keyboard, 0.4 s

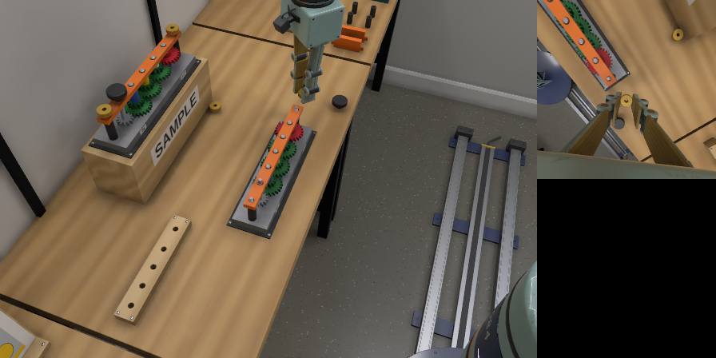R 85 788 900, -1 100 1, -45 -1 89, 26. Camera 878, 0 78 62, 100 0 0

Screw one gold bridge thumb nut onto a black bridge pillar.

> a26 r51 s70 q25 x26
